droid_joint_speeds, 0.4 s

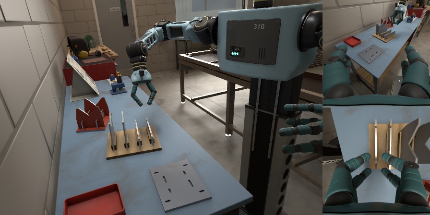R joints 52 92 -62 126 -82 62 -124, 392 -286 148, 17 35 -92, 90 -44 0, 22, tips 19 -19 131, 19 19 130, -19 19 130, -19 -19 130. L joints -31 41 37 122 123 -76 20, 365 265 234, 36 -90 -25, -93 -37 -2, 112, tips 19 66 131, 19 -66 131, -19 -66 131, -19 66 131. Torso joints 770. Base. Camera 821 435 477, -53 -75 -39, -79 60 -8

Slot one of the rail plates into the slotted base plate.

[-0.27, -0.20, -0.21, -0.20, -0.32, -0.36, -0.04, 0.92, 0.000, 0.009, 0.002, 0.000, -0.006, 0.003, 0.000, -0.006, 0.003, 0.000, 0.006, 0.003, 0.00, 0.00, 0.00, 0.00, 0.00, 0.00, 0.00, 0.00, 0.000, 0.000, 0.000, 0.000, 0.000, 0.000, 0.000, 0.000, 0.000, 0.000, 0.000, 0.000, 0.000, 0.000, 0.000, 0.000]
